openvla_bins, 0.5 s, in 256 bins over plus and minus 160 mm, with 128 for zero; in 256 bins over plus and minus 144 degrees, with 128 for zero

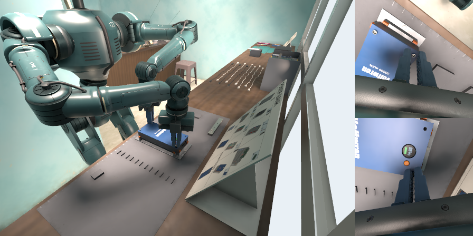R -4 88 600, -2 84 54, 99 7 -8, 5. L -113 7 721, -1 84 55, 18 -54 82, 12. Base. Camera 462, 2 -84 -54

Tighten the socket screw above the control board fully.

128 128 127 127 174 158 0 129 128 128 129 81 97 28 128 128 128
